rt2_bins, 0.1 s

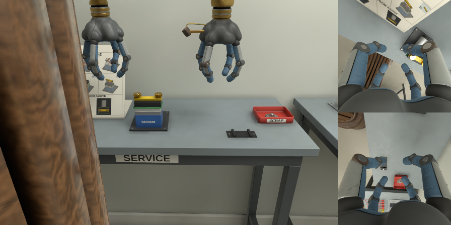R 607 -458 201, 0 0 -100, 68 -73 0, 70, tips 0 -45 179, 44 0 179, 0 45 179, -45 0 179. L 658 -81 214, 0 0 -100, 93 -37 0, 70, tips 0 45 179, 45 0 179, 0 -45 179, -45 0 179. Base. Camera -231 -221 465, 90 -7 -43, -9 -100 -2

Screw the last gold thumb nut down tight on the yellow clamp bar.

0 128 128 128 128 128 128 164 128 128 128 128 128 128 128 128 128 128 128 128 128 128 128 128 128 128 163 128 128 128 128 128 128 128 128 128 128 128 128 128 128 128
